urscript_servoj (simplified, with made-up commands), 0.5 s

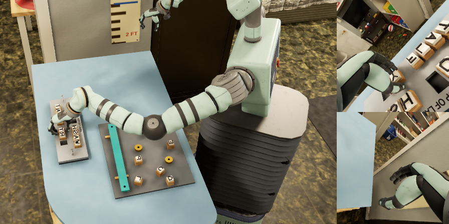R joints 93 70 -70 118 90 -91 101, 542 -171 163, 0 1 -100, 100 0 0, 47, tips 12 10 104, 17 70 105, 4 69 105. L joints 61 55 -34 63 62 -82 72, 683 437 35, 0 0 -100, -84 -54 0, 30, tips 13 -18 105, 18 -60 105, 3 -61 105. Torso joints 180. Base. Camera 41 1379 1308, 16 -67 -72, -95 -31 8
right: servoj([1.6270, 1.2224, -1.2237, 2.0611, 1.5659, -1.5812, 1.7617])
right: rq_move(106)
right: set_thumb([0.012, 0.010, 0.104])
right: set_index([0.017, 0.070, 0.105])
right: set_middle([0.004, 0.069, 0.105])
left: servoj([1.0670, 0.9521, -0.5882, 1.0985, 1.0826, -1.4229, 1.2584])
left: rq_move(159)
left: set_thumb([0.013, -0.018, 0.105])
left: set_index([0.018, -0.060, 0.105])
left: set_middle([0.003, -0.061, 0.105])
set_torso([0.180])
set_base([0.000, 0.000, 0.0000])

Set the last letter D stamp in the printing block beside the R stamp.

right: set_index([0.017, 0.069, 0.105])
left: servoj([1.0793, 0.9638, -0.5778, 1.1181, 1.1041, -1.4615, 1.2682])
left: rq_move(155)
left: set_thumb([0.013, -0.017, 0.105])
left: set_index([0.018, -0.061, 0.105])
set_base([0.000, 0.000, -0.0005])
